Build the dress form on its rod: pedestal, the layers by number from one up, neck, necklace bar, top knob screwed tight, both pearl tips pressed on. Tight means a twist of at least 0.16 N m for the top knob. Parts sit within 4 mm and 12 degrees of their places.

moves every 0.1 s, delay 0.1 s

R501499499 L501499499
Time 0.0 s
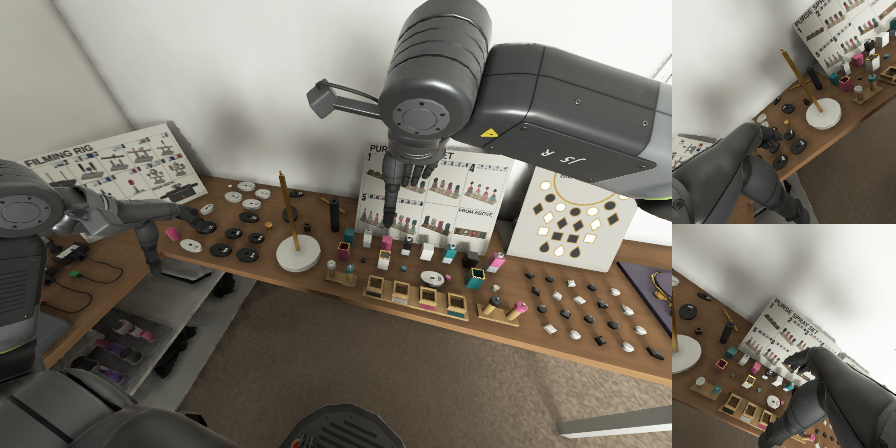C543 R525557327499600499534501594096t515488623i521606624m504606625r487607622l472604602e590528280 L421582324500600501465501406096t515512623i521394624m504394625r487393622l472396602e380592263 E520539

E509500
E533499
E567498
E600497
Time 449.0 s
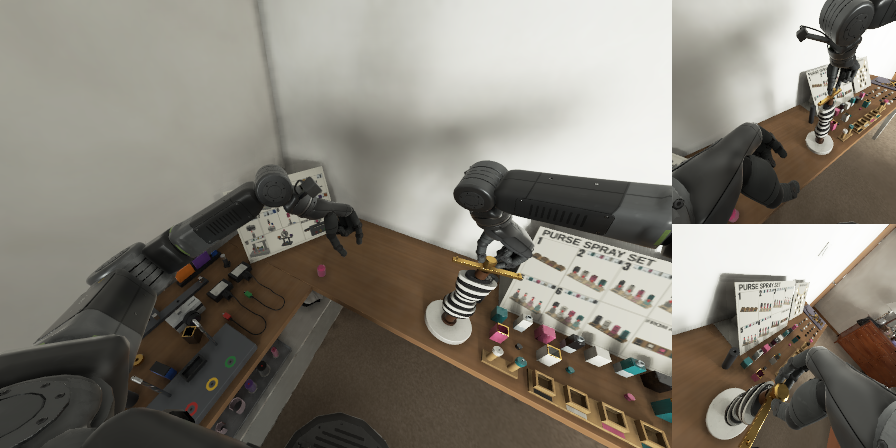C541 R593601335499600502595501468020t515529624i524563625m506564625r490543556l478542551e610534278 L509595341538584461427501431023t515479625i515427626m506457574r490460566l479461560e409585312 E515542

R500499498500502500500t502518495i498489497m500492497
hold
Rt501517495
Rt500508498i499495499m500497499e498496500
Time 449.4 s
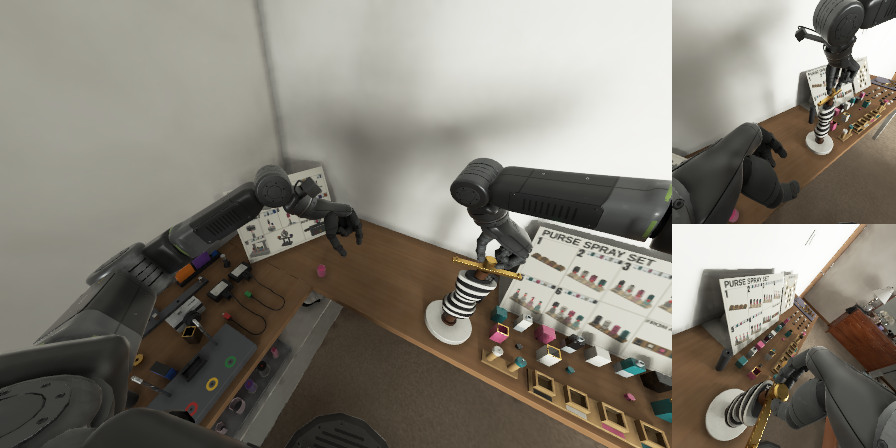C541 R593601335500600502594501466020t515529624i524563626m506563625r490543556l478542551e609534279 L509595341538584461427501431023t515479625i515427626m506457574r490460566l479461560e408585312 E515542

Rt499500500i500500499m500501500
R499499499500498501500t500499500i500501500e497493500
R500500499500497501500t500498500i500502500m500502500e497492500
R500499499500483500500t500498500i500502500m500502500e504490493
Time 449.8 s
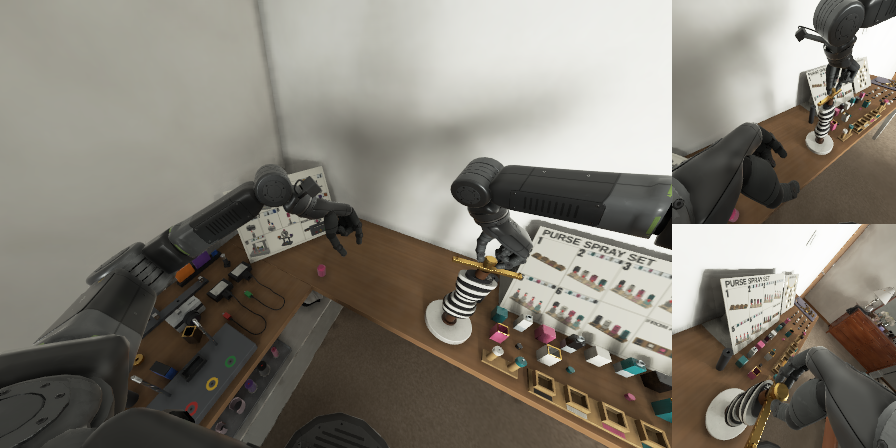C541 R593601335499600501595501469024t515527624i524565626m506566625r490543556l478542551e608531279 L509595342538584461427502431023t515479625i515427626m506457574r490460566l479461560e409585312 E515542

R500500498500462500500t500497500i500503500m500503500
R500499498500446500500t500496500i499506500m500504500r500498503l500500502
R500499498500442500500t500497500i499505500r500498506l501498505
R500498499501441500500m500502500r500499504l500499503
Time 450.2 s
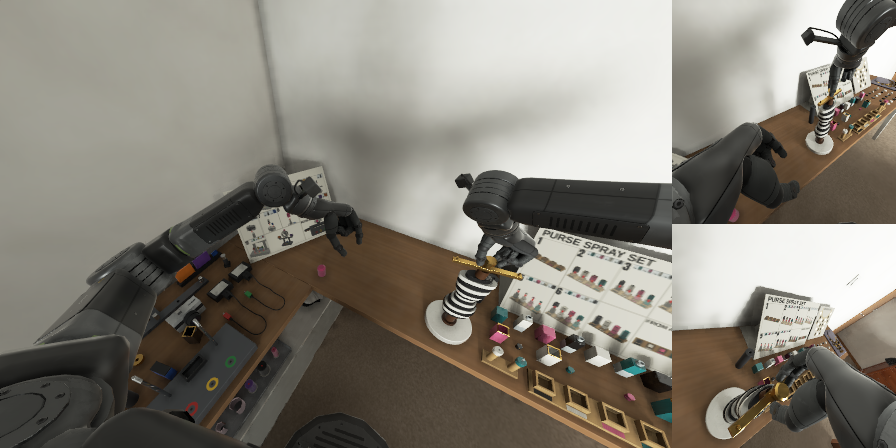C541 R593601335499600500595501530032t515523624i524570626m506570625r490541559l478541553e617529269 L509595342538584461427502431023t515479625i515427626m506457574r490460566l479461560e409585312 E515542

R500499499501441501500r500501505l501498505e533505455
R501498499501441501500r500500505l500499504
R500498499500443500500i500499500l501499503
R501498499501454500500l500500502e519509465
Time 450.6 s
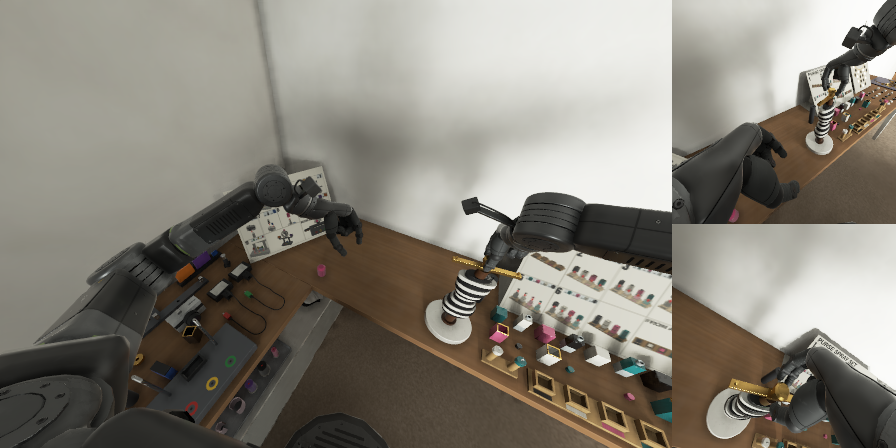C541 R592601335499600498536502593033t515523624i523571626m506570625r490541565l479539559e629532252 L509595342538584461427502431023t515479625i515427626m506457574r490460566l479461560e408585313 E515542

R500498500501476500500
R500498500501493501500l500500501
hold
hold
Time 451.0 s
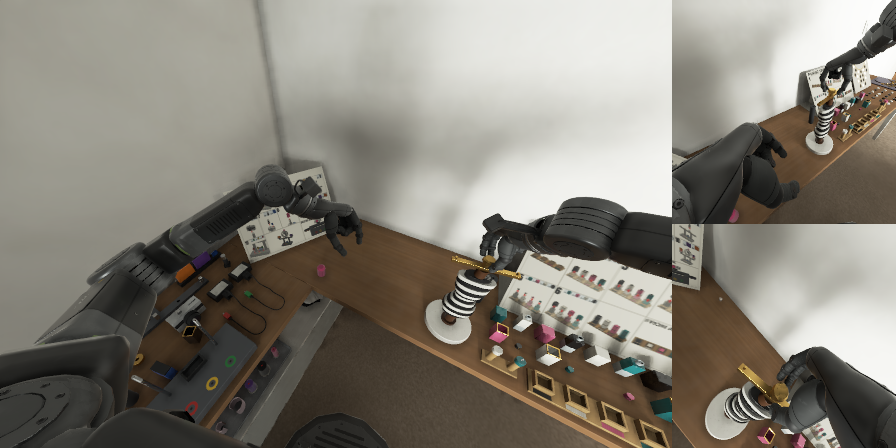C541 R592601335499600499524501597033t515523624i523570626m506570625r490541566l479539560e631533247 L509595342538584461427501431023t515479625i515427626m506457574r490460566l479461560e409585312 E515542

hold
hold
Rt500504500i500494500m500495500
hold
Rt500504500i500494499m500495500
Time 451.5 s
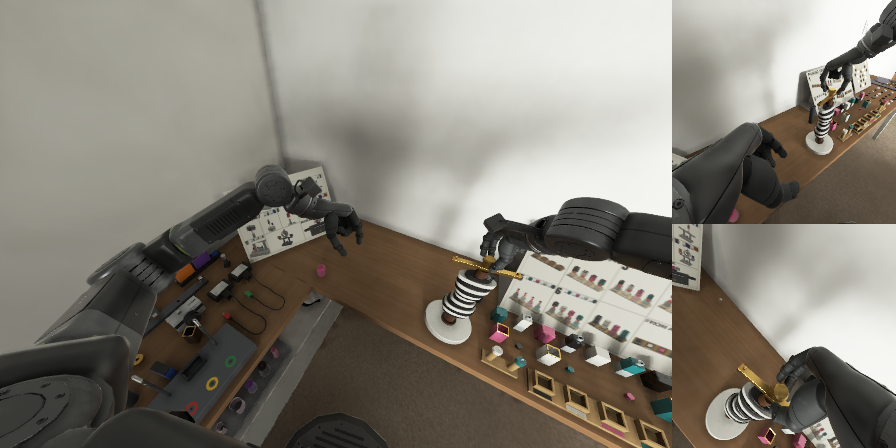C541 R592601335498600499525501597026t515525624i523566626m506567625r490541566l479539560e631533247 L509595342538584461427501431023t515479625i515427626m506457574r490460566l479461560e408585312 E515542

R499499499500501500500t500504500i500494499m500495500
Rt500501500i500499500m500495500
R499499498500501500500t500502499i500498499m500499499
R499499498500501500500t501510498i499495499m500496498r500500499l500500498
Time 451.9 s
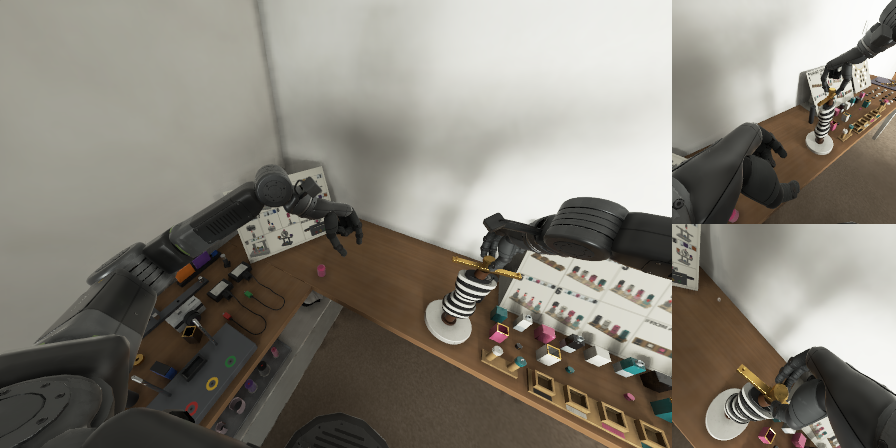C541 R592601335498600499526501597023t515526624i524565626m506564626r490541566l479539560e631533247 L509595342538584461427501431023t515479625i515427626m506457574r490460566l479461560e408585312 E515542

R499499498500505500500t502517495i499491497m500493496r500500497
R499499499500520500500t502519495i498489497m500491496l501500497
R499499499500536500500i498488496m500490496r500500497
R499499499500546500500t502518495r500500497l501501498e479490536
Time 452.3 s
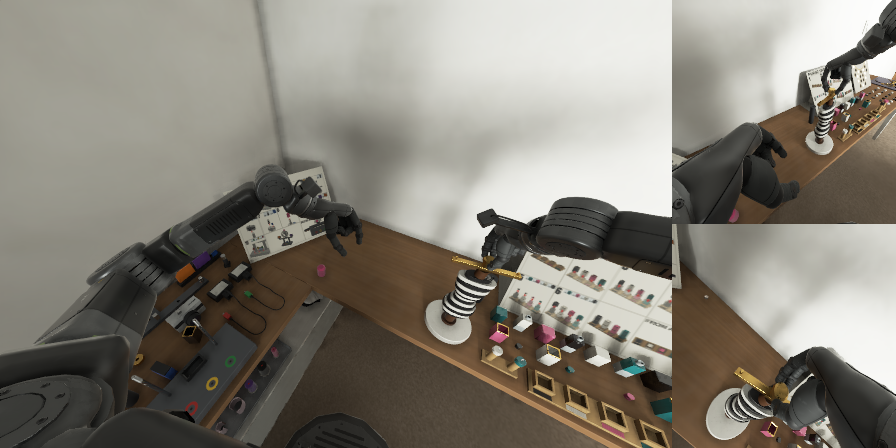C541 R592601335498600499549502587021t515529624i524564625m506564625r490541562l479539557e628532252 L509595342538584461427501431023t515479625i515427626m506457574r490460566l479461560e408585312 E515542

R499499499500548499500l501500498
R499499499500548499500r500500497l500500498
R499499499499545499500e474498536
R499499499499530500500r500501497l500500498
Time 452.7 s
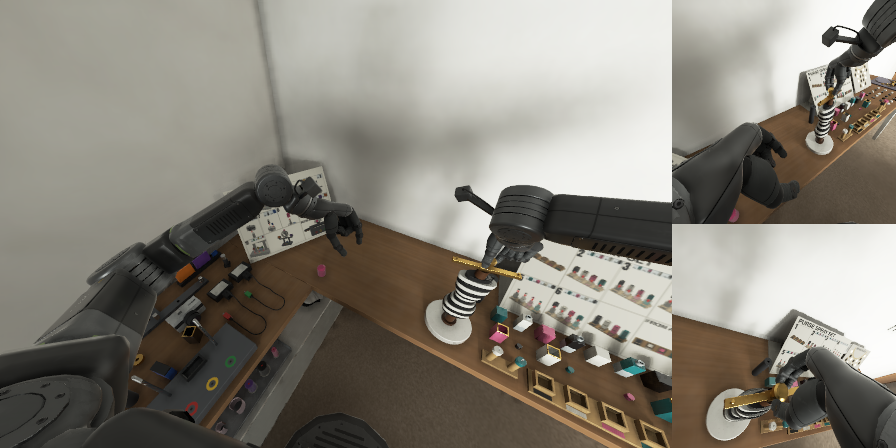C541 R593601335498600501592501540020t514529624i524564625m507564625r490541559l479540554e619530266 L509595342538584461427501431023t515479625i515427626m506457574r490460566l479461560e409585312 E515542

R500499499500513500500
Rt503518494r500501498l500501498
hold
hold
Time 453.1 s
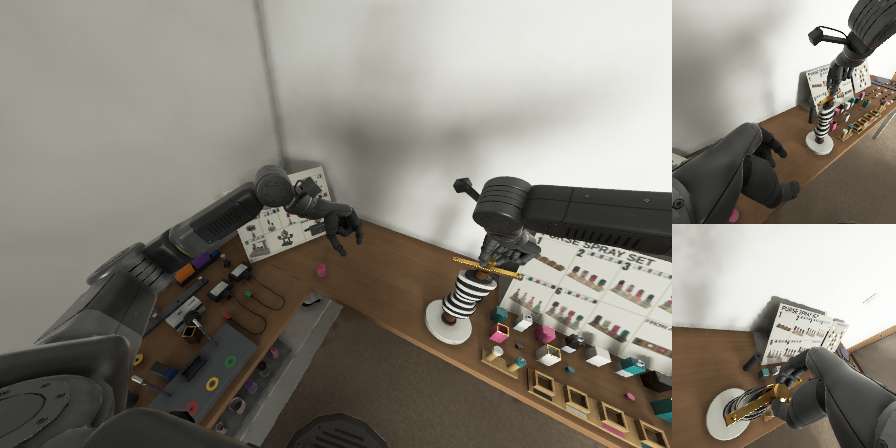C541 R593601335498600501596501529020t515528624i524563625m507564625r490542557l478541552e617530269 L509595342538584461427502431023t515479625i515427626m506457574r490460566l479461560e408585312 E515542

Rt501510498i499495499m500495499
R500498499500499500500t499500500i500499500m500500501l500499501
R500498499500498500500t500499500i500501500m500501500
R500498499500494500500t500499500i500501500m500502500
R500499499500478500500t500499500i500502500m500502499
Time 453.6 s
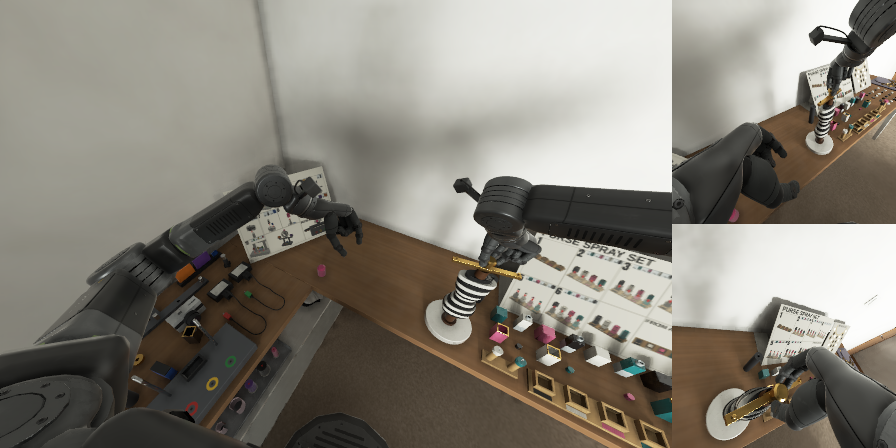C541 R593601335498600501595501533024t514526624i524565626m507565626r490542557l478540553e618529268 L509595342538584461427501431023t515479625i515427626m506457574r490460566l479461560e409585312 E515542

R500499499500460500500t500498500i500503500m500503500e521500471
R500499498500449500500t500496500i500504500m500503500
R500498498500447500500t500497500m500503500r500499502l501500501
R500499498500446500500i500502500l501500502e524511459
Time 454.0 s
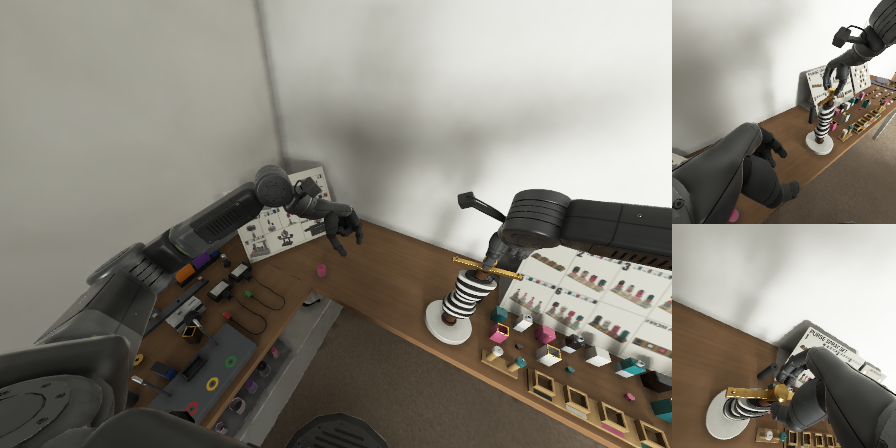C541 R592601335498600499559502581031t514523624i524569626m507569625r490541557l478540553e627531255 L509595342538584461427502431023t515479625i515427626m506457574r490460566l479461560e409585312 E515541

R500498499501447501500t501500500m500502500r500499506l500501504
R500498499501452501500i500501500r500499504l500500504
R501499500501458501500e509507480
R500499500501461500500r500500502l500500502
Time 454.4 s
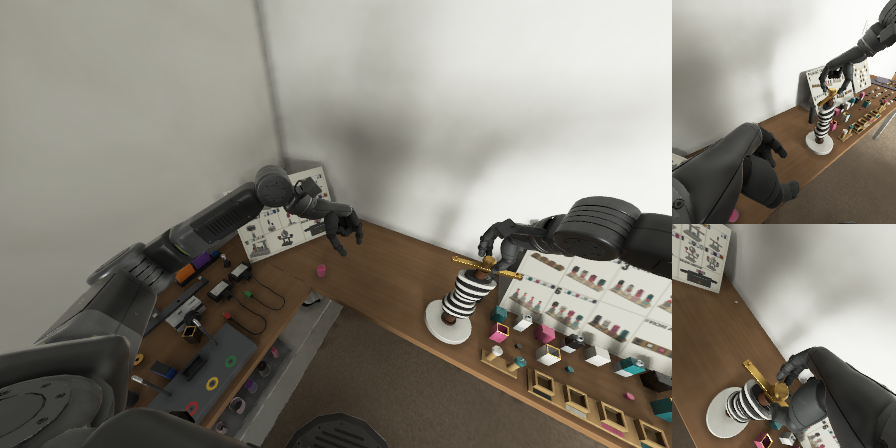C541 R592601335499600498496502600033t515523624i524570626m507571625r491540562l478540557e632535244 L509595342538584461427501431023t515479625i515427626m506457574r490460566l479461560e408585313 E515542

R500498500501462500500l500500502
R499498499501463501500r500500502e504522500
R499499499500461501500r500500502e504534504
R500500499500458500500l501499501e500538514
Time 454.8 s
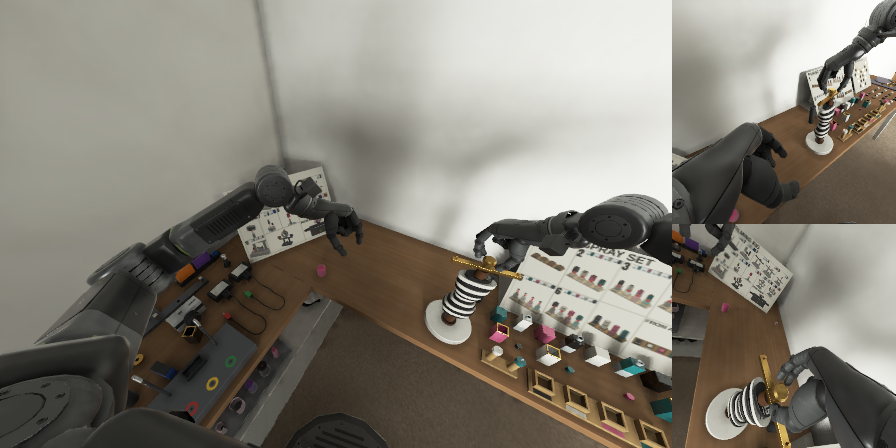C541 R592601335500600498447502585033t515523624i524571626m507571625r491540565l478540559e634542243 L509595342538584461427502431023t515479625i515427626m506457574r490460566l479461560e409585312 E515542

R500499499500458500500
R499499499501471500500
hold
hold
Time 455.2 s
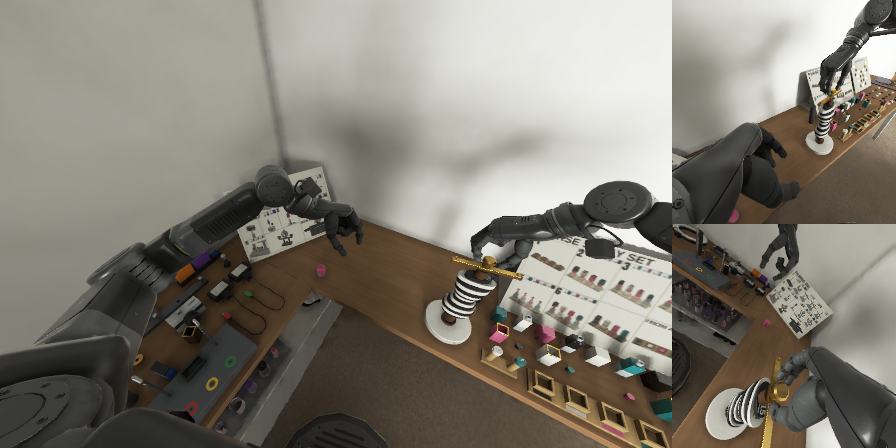C541 R593601334500600498418501557033t515523624i524571626m507571625r491540566l479539560e633550248 L509595342538584461427501431023t515479625i515427626m506457574r490460566l479461560e408585312 E515542

R499498498500500500500
R500499499
R500499500
hold
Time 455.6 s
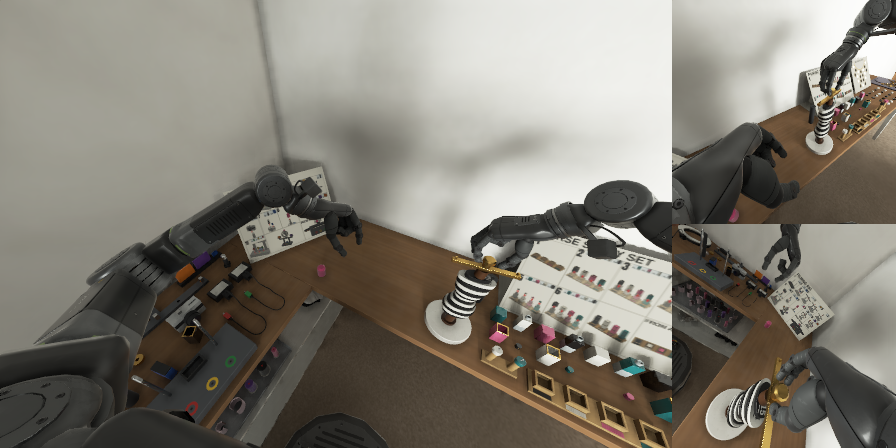C541 R593601334500600498418501557033t515523624i524571626m507571625r491540566l479539560e633550249 L509595342538584461427501431023t515479625i515427626m506457574r490460566l479461560e408585312 E515542

hold
Rt500502500i500496500m500497500
Rt500504500i500494500m500495500
R500499499500501500500t500504500i500494500m500495500
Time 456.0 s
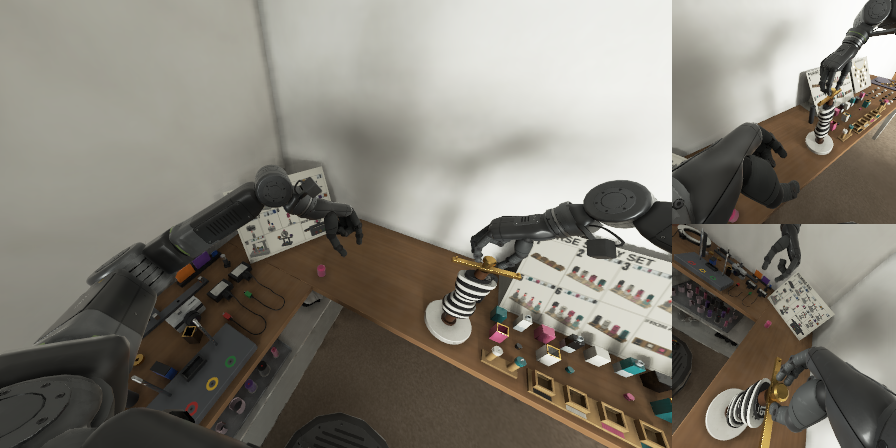C541 R593601334500600498418501557026t515526624i524566626m507567625r491540566l479539560e633550248 L509595342538584461427501431023t515479625i515427626m506457574r490460566l479461560e408585312 E515542

Rt500504500i500494500m500495500
R500499499500501500500t500503500i500494500m500495500
R500499499500501500500t500499500i500498499m500499499
R500499499500502500500t501509498i499494498m499495498r499500499l500500499
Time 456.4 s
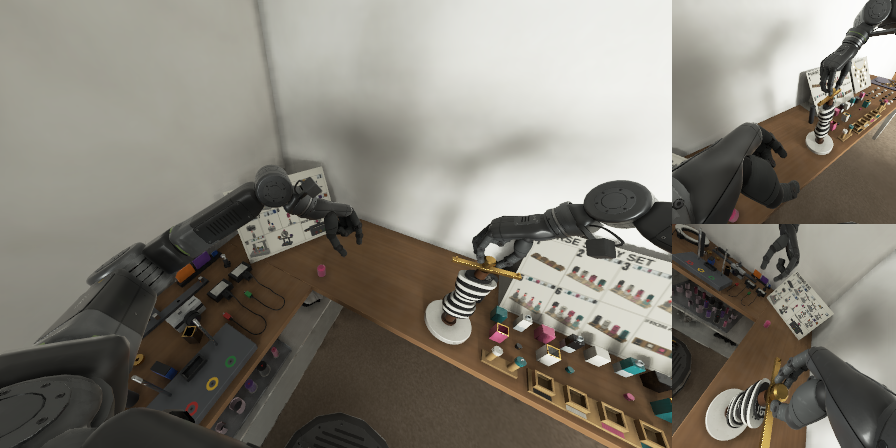C541 R593601335500600498419501559023t515527624i524564626m507565625r491540566l479539560e633550248 L509595342538584461427501431023t515479625i515427626m506457574r490460566l479461560e409585312 E515542

R500500499500503500500t502520494i498490496m499491496r500500497l500500497
R500502499500509500500t503527491i497486495m499488495r500500497
R500503499500517500500t502525491r500500497l501500497
R500504499500528499500t502525491i497485495m500488495r500500497l501501497
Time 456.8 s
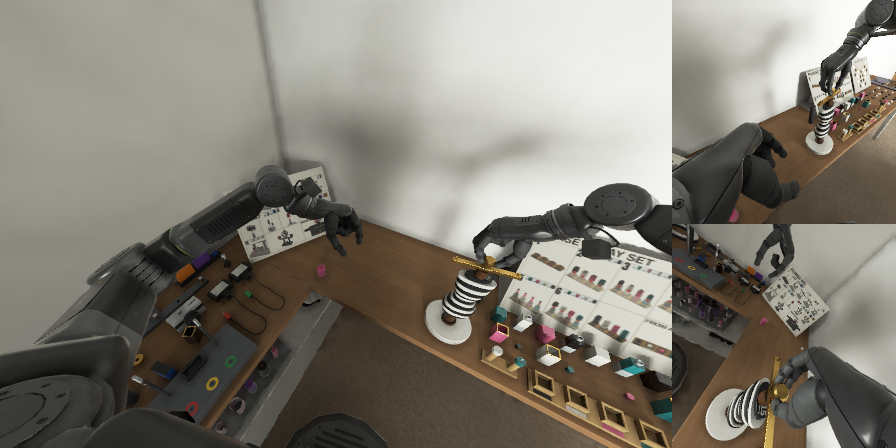C541 R593601335500600498427501568019t515529624i524563625m506563624r490540562l479539557e634549246 L509595342538584461427502431023t515479625i515427626m506457574r490460566l479461560e409585313 E515542

R500504499500537499500r500500497
R500504499500541500500r500500497l500500498
R500504499500542500500t503525491r500501497l500500498
R500503499500533500500
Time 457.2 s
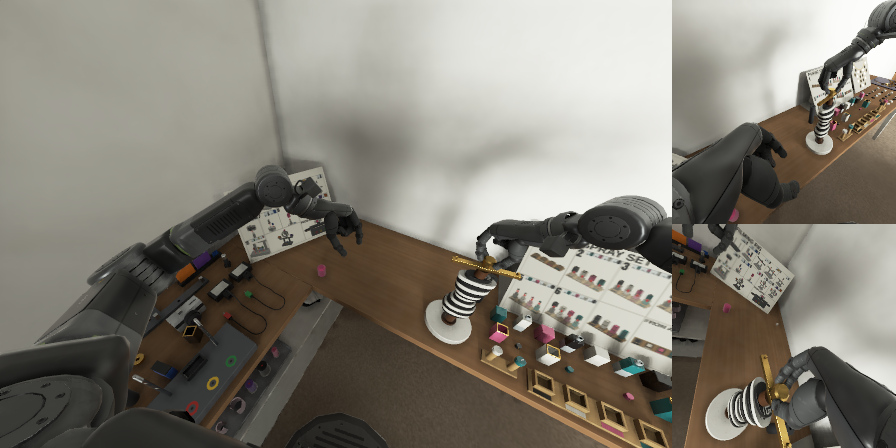C540 R593601335499600499477501597019t514529624i524562625m506563625r491540558l479540553e635546242 L509595342538584461427502431023t515479625i515427626m506457574r490460566l479461560e409585313 E515542

R500503499500518500500l500501498
Rr499501499
hold
hold
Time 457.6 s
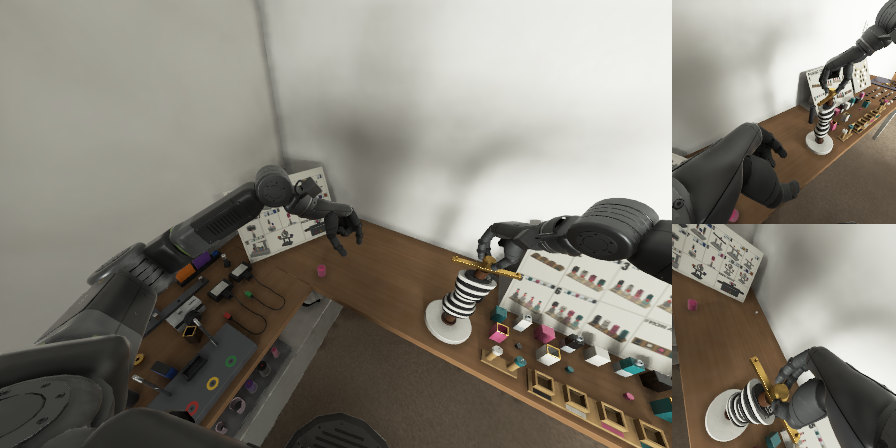C540 R593601335499600499486500599019t514529624i524562625m506563625r490541557l479540552e635546242 L509595342538584461427502431023t515479625i515427626m506457574r490460566l479461560e409585313 E515542

R500504499499518500500m500489496r500501499l500501499e498508507
R500504499499536500500e497515513
R500503499500537500500e496515515
R500503499500521500500
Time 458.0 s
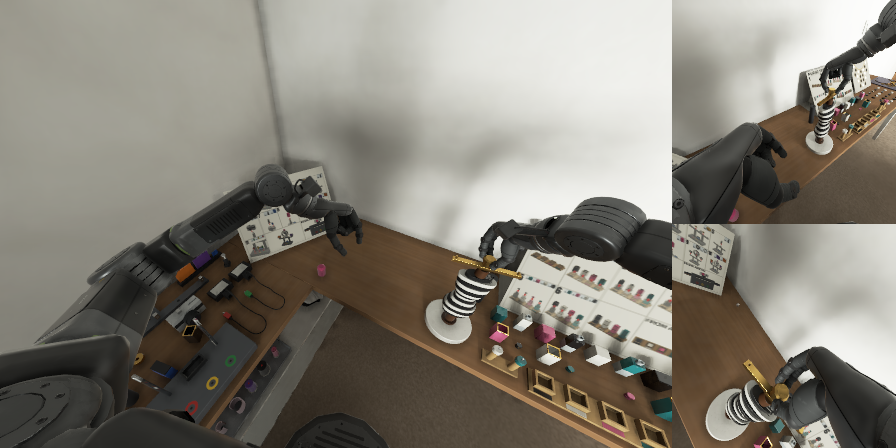C540 R593601335498600500520501598019t514529624i524562625m507563625r490542556l478541551e634549246 L509595342538584461427502431023t515479625i515427626m506457574r490460566l479461560e409585313 E515541

hold
hold
hold
R500504499499516500500t506526490r500501499
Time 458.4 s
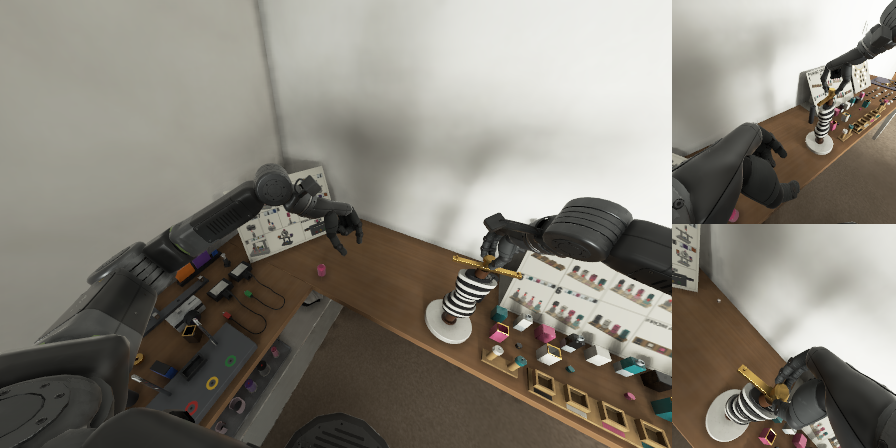C540 R593601335498600500527501596019t513529624i524562625m507563625r490542556l478541551e634549247 L509595342538584461427502431023t515479625i515427626m506457574r490460566l479461560e409585313 E515542

R500504499499530500500
R500503499499526499500
hold
hold
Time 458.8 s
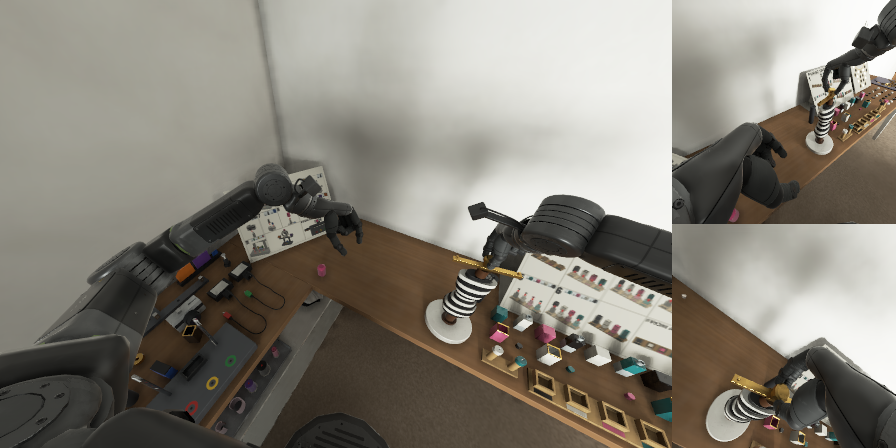C541 R593601335498600500552501585019t511529624i524561625m507564625r490543556l478541551e632549252 L510595342538584461427502431023t515479625i515427626m506457574r490460566l479461560e409584313 E515542

Rt510526491
hold
hold
R501503498499509500500
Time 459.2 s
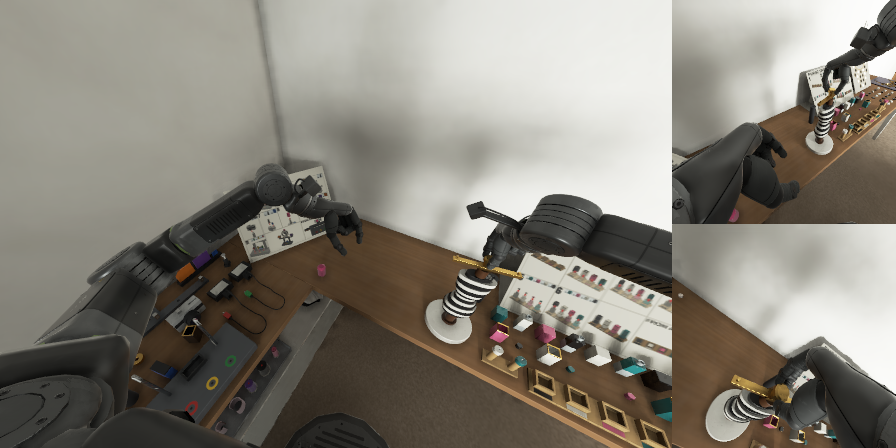C541 R593601335498600500552501586019t512529624i524561625m507564625r490543556l478541551e631549253 L509595342538584461427502431023t515479625i515427626m506457574r490460566l479461560e409584313 E515542

R501503498499517500500
R501503498499514500500t511526490m499488495
R501503498500507500500
hold
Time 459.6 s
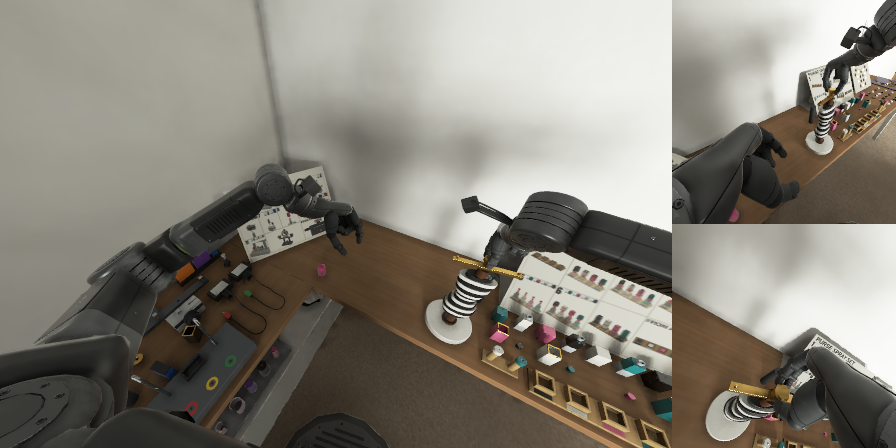C541 R593601335498600500564501577019t511529624i524561625m507564625r490543556l478541551e630549256 L510595342538584461427502431023t515479625i515427626m506457574r490460566l479461560e409584313 E515542

hold
R501503498499501500500
Rt513527490
hold
Lt500501500i500499500m500500501
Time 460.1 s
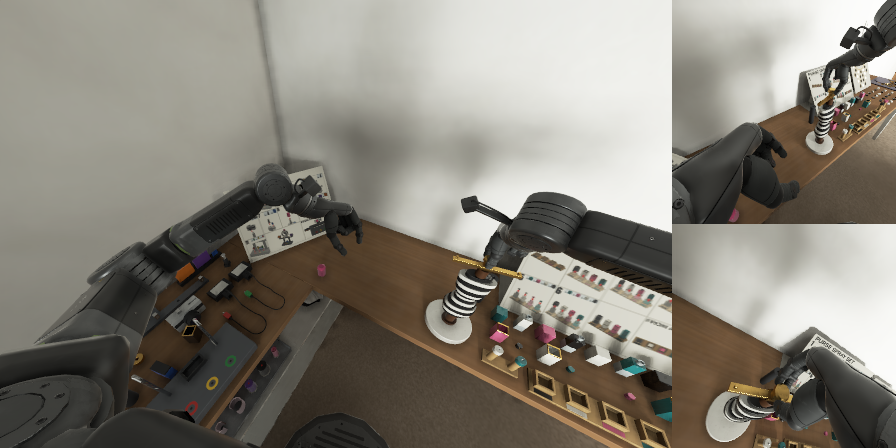C541 R593601335498600501564500577019t512529624i524561625m507564625r490543556l478541551e630549256 L509595342538584461427502431023t515479625i515427626m506457574r490460566l479461560e409584313 E515542

Lt500507501i501490502m499499512
Lt499519501i502480501m498487533
Lt500527499i505476499m499458546
Rt514527490 Lt500525497i507478497m500446536
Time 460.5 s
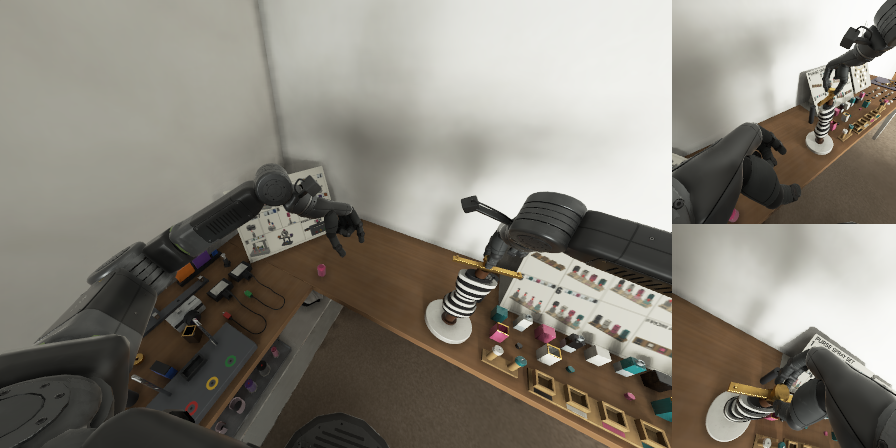C541 R593601335498600501564501577019t512529624i524561625m507564625r490543556l478541551e630549256 L509595342538584461427502431046t515492626i517412627m505451600r490460566l479461560e409584313 E515542

Li506487497m502453515
Lm502474502
hold
Lm500496500
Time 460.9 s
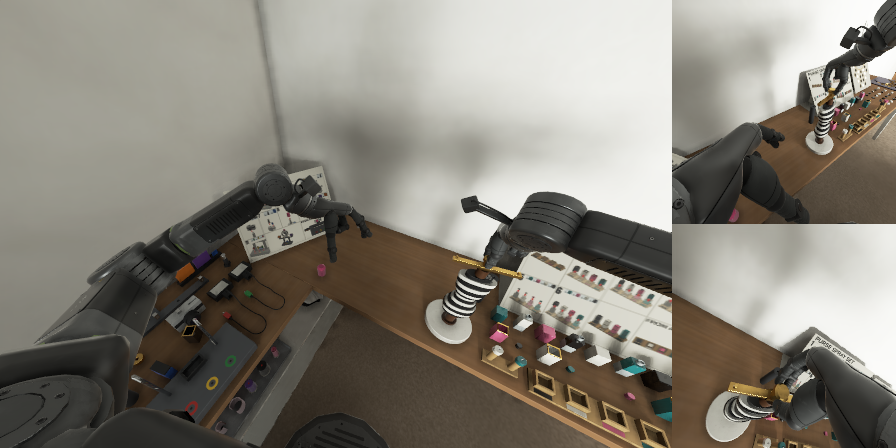C541 R593601335498600501564501577019t513529624i524561625m507564625r490543556l478541551e630549256 L509595342538584461427502431096t515512623i523398626m507395625r490460566l479461560e409584313 E515542

hold
Rt514527489
Rt508514496i498493498m499494498 L492501497t500490502i501503500m500506500
Rt499500500i500499500m500499500 L479504494501499501500t500485502i501508500m500511500
R500502498t500499500i500501500m500501500 L463507491503499502500t500486501i500507499m500512500
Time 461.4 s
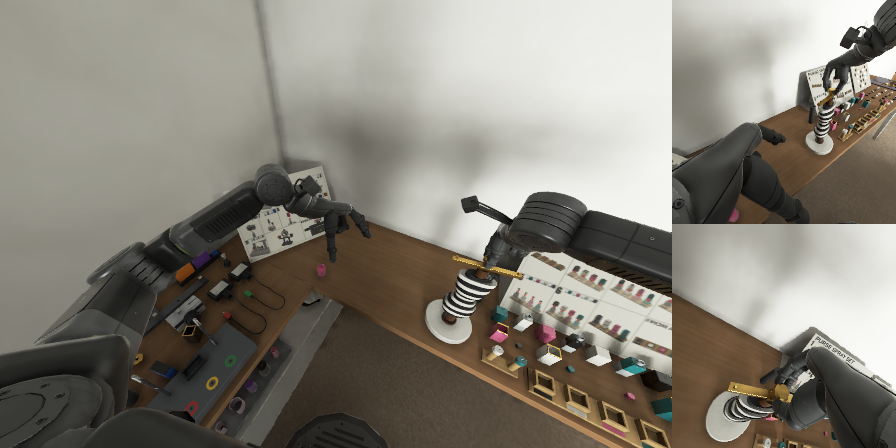C541 R592601335498600501564501577020t512528624i524562625m506564625r490543556l478541551e630549256 L506596341538584462428501431087t515503625i524404627m506400625r490460566l479461560e405584311 E515542

R500501497499500500500t500499500i500502500m500502500 L452509489503499503500t500490499i500505498m500512500
R499499497499498500500t501499500i500502500m500503500 L445511488503498504500t500492499i500507499m500512500
R499496498500497500500t501498500i500502500m500503500 L443512486503498504500t500489500i500511500m500512500
R500488499t501493500i500510499m500509500r500499504l500500502 L443513484504499504500t500487500i500512500m500512500
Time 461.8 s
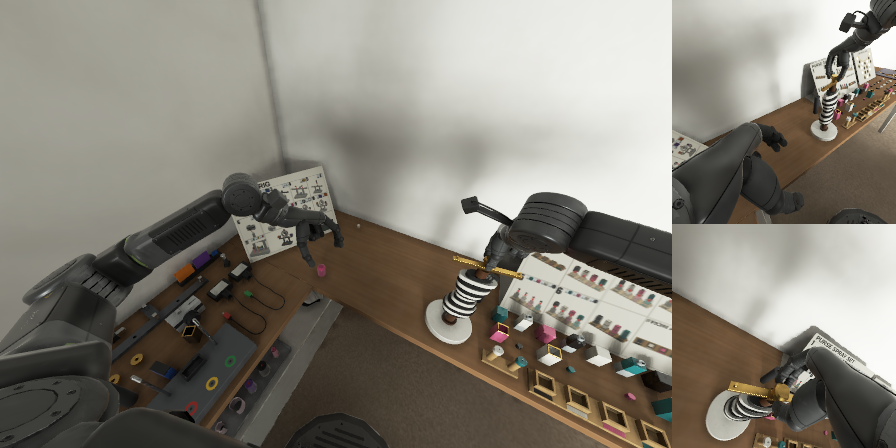C541 R592601335498600500563501578025t513526624i525565626m506567625r490543556l478541551e630549255 L488599337536587466429501429064t515492624i524412625m506413625r490460566l479461560e388578296 E515542

R501475499t501493500i499512499l500499503 L445514484503499504500t500489500i500512500m500512500
R497463495501498501500t501495500i499508499m500505500r500498507l501498506e502483494 L445514485503499504500t500491500i500512500m500512500
R489456489503494504500t501498500i499502500r500499504 L445512486503498504500t500491500i500512500m500511500
R477461482505489507500l500500503 L446511485503499504500t500492500i500505500m500505500
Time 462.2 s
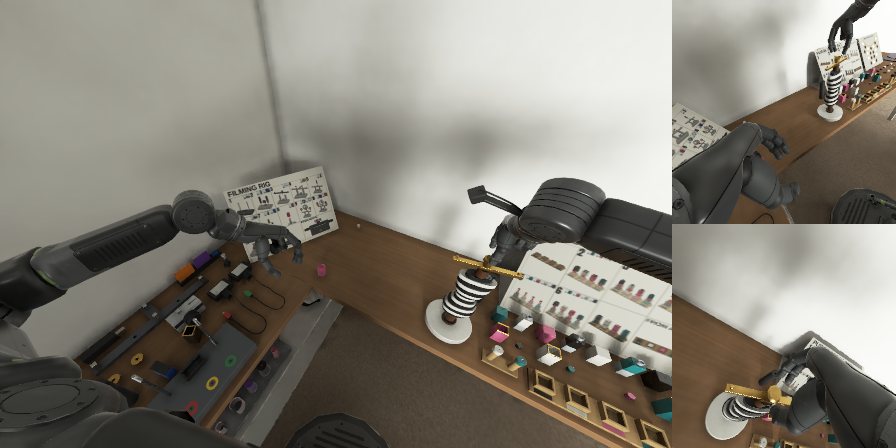C541 R591588333496600502560501580041t514519624i524575625m506574625r490541562l479539557e631544253 L463606332531591472431502428032t515477625i524430626m506430626r490460566l479461560e373559278 E515542

R466473476506487509500r500500502l500500502 L445513485503499504500t500497500i500505500m500504500
R460492473506486511500 L445514486504498504500i500502500
R458510476505485511500r500500502 L444513487504498504500t500494498i500506499m500505498r500500499l500500499
R460525479504485512500r500500502l500500501 L445512487504498504500t500497499i500502499m500502499r500501500l500499500
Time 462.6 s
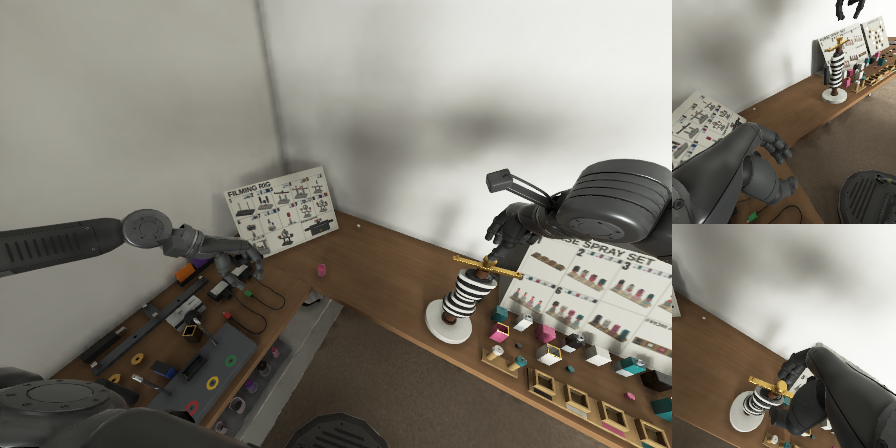C540 R575583325482598508543501590041t514519624i524575625m506574625r490541564l478539558e634545247 L441611327527594477433502426023t515472624i524435625m506435625r490460566l479461559e371534265 E515542

R463535483504485512500e505520489 L446512486503498504500t500499500i500499500m500499500r500500501
R468541486504485512500e505522486 L447513485503499505500t500502501r500500501l500500501e500491483
R473546489504485512500e504524487 L446514485504499505500e499495472
R477551492503485513500e502528488 L445514485504499505500
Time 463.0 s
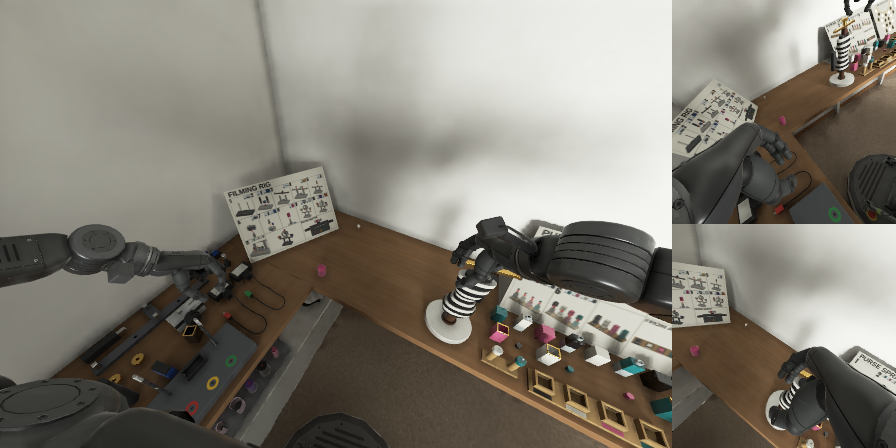C540 R561600319465594508523501597041t514519624i524575625m506574625r490541566l478540559e635554243 L419618321522596483434502425023t515472624i524434625m506434625r490460567l479461560e371529253 E515541

R479552495502486513500e501527492 L446514484504498505500e499506471
R483552498501486513500 L447514483503498505500e499508473
R487553501501486512500 L448514483503498505500e498514473
R491550503501487511500 L448515483503499505500e499514475
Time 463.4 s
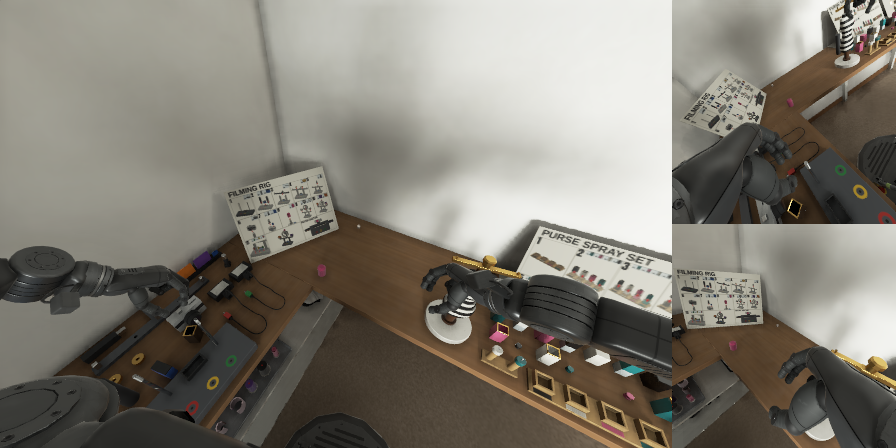C540 R553617317451587502506502600041t514519624i524575625m506574625r490541566l478540559e635564241 L400622316518598488436502423023t515472624i524434625m506434625r490460567l479461560e370532242 E515542

R494539504501490509500 L449516482503499505500e499518476
R497526504500494506500 L449519480503498505500e500519477
R499511502 L449518480503498505500e500523478
L451521479503498505500e500526482
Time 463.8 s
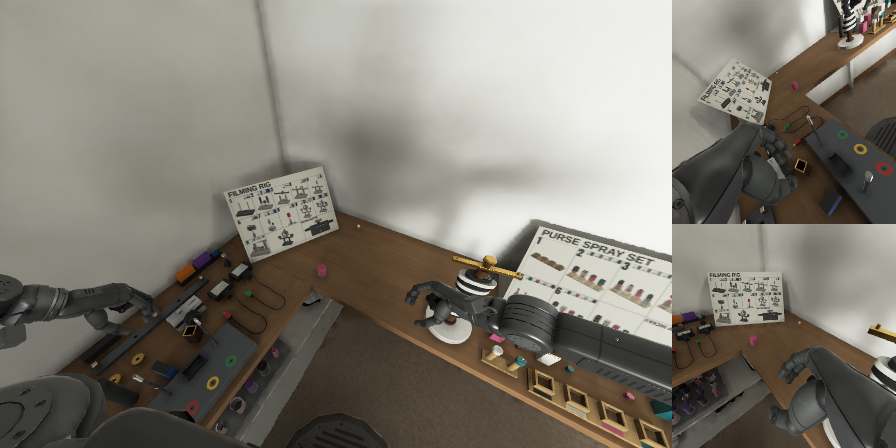C540 R550630318442581496493501600041t514519624i524575625m506574625r490541566l478540559e634568243 L378629308512599493438502421023t515472624i524434625m506434625r490460567l479461560e370540232 E515541

L454524478503498505500
L460527474503498506500e502526484
L464531471503498506500e504528481
R502500501 L474529472503498505500
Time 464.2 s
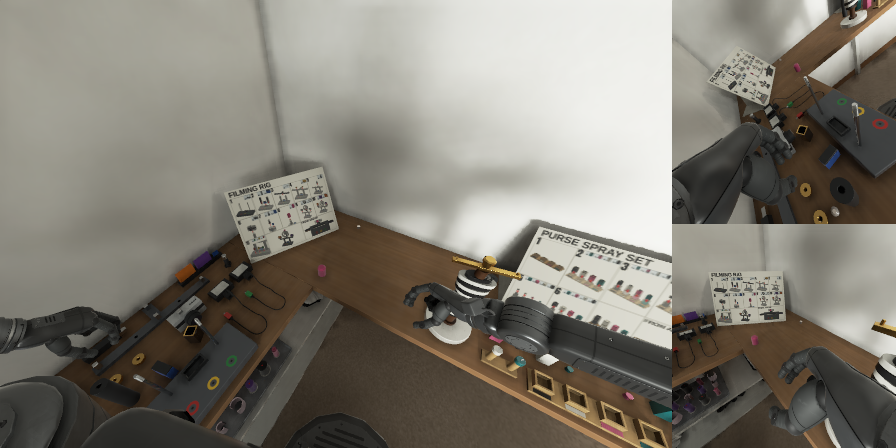C540 R550631318442581496494501600041t514519624i524575625m506574625r490541566l478540559e634568243 L360640299505600498440501420023t515472624i524434625m506434625r490460567l479461560e371551225 E515541

L484524477503499504500
L492516485
L497508493
hold
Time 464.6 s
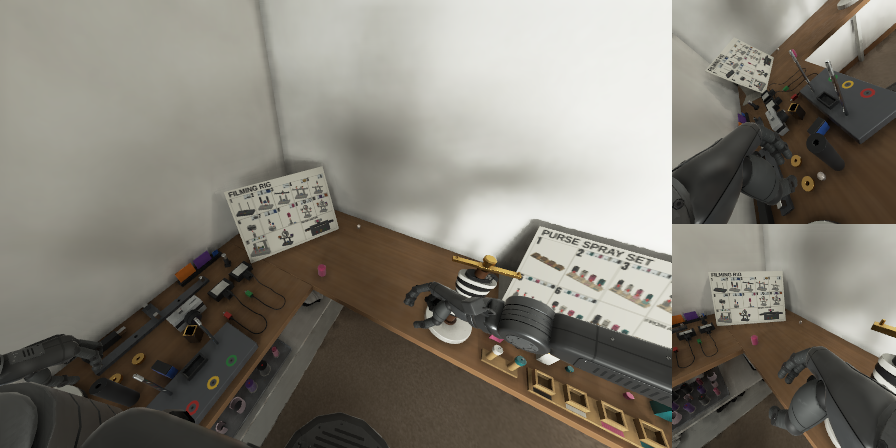C540 R550630318442581496494501600041t514519624i524575625m506574625r490541566l478540559e634568244 L354649291501600501441502419023t515472624i524434625m506434625r490460567l479461560e372557222 E515542

L502499501500499501500
hold
L501498501
hold
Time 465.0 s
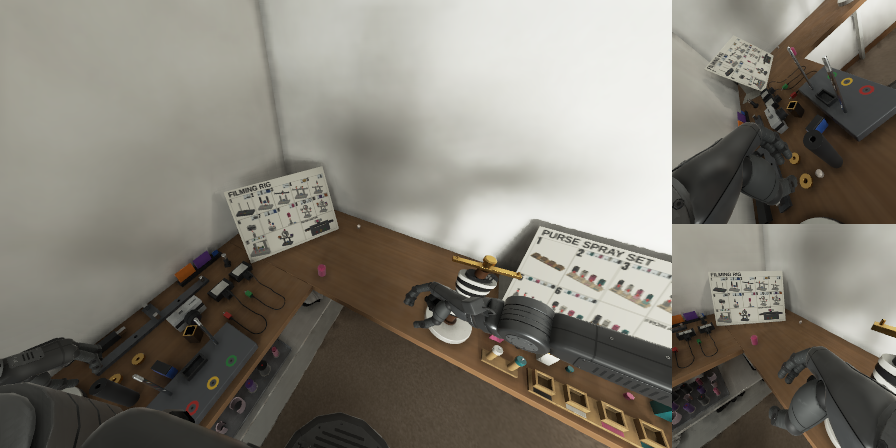C540 R550630318442581496494501600041t514519624i524575625m506574625r490541566l478540559e634568244 L354649291501600501442501419023t515472624i524434625m506434625r490460567l479461560e372557221 E515542

hold
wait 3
R502501502 L502499502
hold
R502501502
